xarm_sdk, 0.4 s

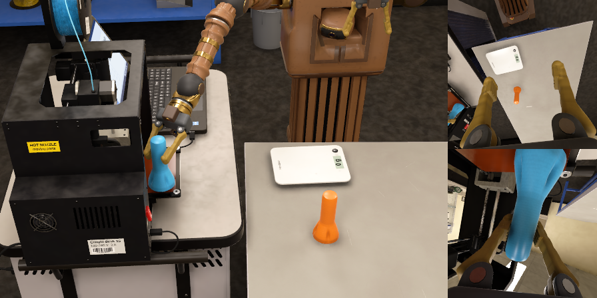R 733 -575 188, 80 -42 -42, 47 88 0, 32. L 431 -1 354, 0 0 -100, 0 100 0, 100. Camera 2094 -467 1260, -79 3 -61, 5 100 -1
right.set_servo_cartesian([732.8, -575.1, 188.5, 180.0, 64.9, 152.0])
right.set_gripper_position(274)
left.set_servo_cartesian([431.2, -0.8, 354.1, 179.8, -0.1, 180.0])
left.set_gripper_position(850)

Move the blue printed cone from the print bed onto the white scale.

right.set_servo_cartesian([729.9, -574.0, 209.5, 180.0, 64.9, 151.9])
right.set_gripper_position(242)
left.set_servo_cartesian([430.8, -0.7, 354.2, 179.8, 0.0, 180.0])
